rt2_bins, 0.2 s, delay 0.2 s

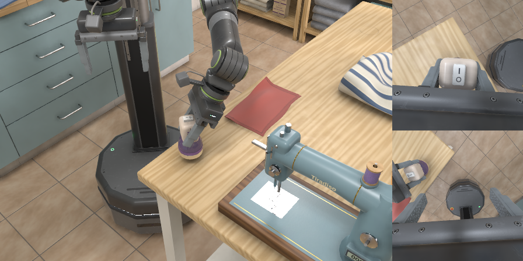R 598 51 278, 0 0 -100, 0 -100 0, 110. L 610 187 81, 8 -51 -86, -99 -16 0, 48. Camera 1345 202 752, -74 1 -67, 5 100 -4

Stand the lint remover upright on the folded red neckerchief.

0 128 128 128 128 128 128 0 128 128 132 128 128 128 166
